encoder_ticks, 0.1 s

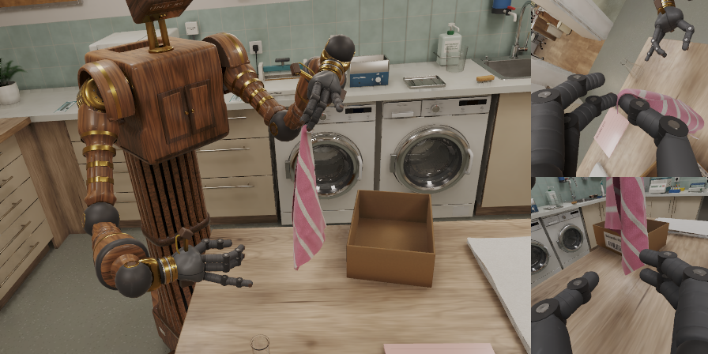R joints 28 24 70 103 -89 10, 629 -213 193, 17 97 -14, 98 -17 0, 46, tips 0 -33 145, 23 30 147, 0 31 146, -23 103 129. L joints 60 -7 83 49 -105 5, 690 3 454, 29 -79 -54, -75 17 -64, 0, tips 0 8 144, 23 -25 147, 0 -9 145, -23 -103 128. Torso joints 821. Camera 1355 -665 827, -69 55 -47, 65 75 -9
2367,2319,2846,3217,1031,2159,46,0,-33,145,23,30,147,0,31,146,-23,103,129,2735,1973,2994,2602,856,2106,0,0,8,144,23,-25,147,0,-9,145,-23,-103,128,821

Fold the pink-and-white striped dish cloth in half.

2366,2319,2846,3217,1031,2159,45,0,-32,145,23,30,147,0,30,146,-23,103,129,2735,1973,2994,2602,856,2106,0,0,4,143,23,-25,147,0,-3,143,-23,-104,128,821
